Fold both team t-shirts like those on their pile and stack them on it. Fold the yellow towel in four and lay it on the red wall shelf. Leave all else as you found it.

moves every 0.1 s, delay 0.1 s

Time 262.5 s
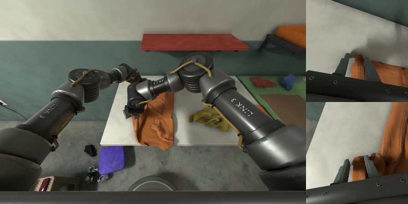C548 R466644354477588542588500548037e534549327 L482642420524579556597480486038e436565331 E500549

hold
R500500499
R500500499500499500494 L500500500500500500493
hold
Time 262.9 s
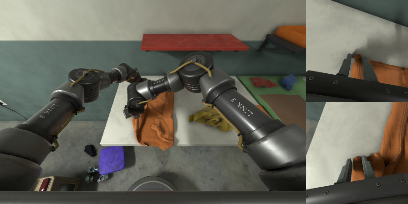C548 R466643354477588542588500548026e534549327 L482642420524579556597480486028e436564331 E500549

R500499500
hold
hold
hold
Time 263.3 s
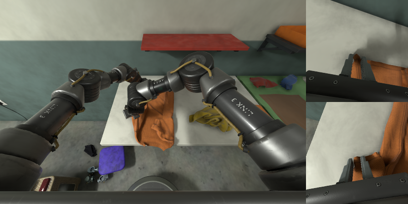C548 R466643354476588542587500549020e535549327 L482642420524579556597480486021e436565331 E500549

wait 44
R500500500500500500493 L500500500500500500493
hold
L501499500
hold
hold
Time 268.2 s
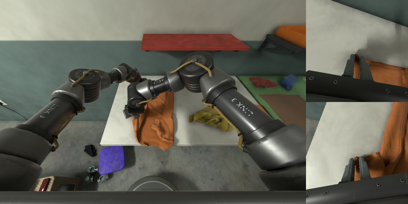C548 R466643354476588542587500549013e535549327 L482642420524579556597480486014e436565331 E500549

hold
R500499500500500500495 L500500500500500500495
hold
R500500500 L499500500500500500497
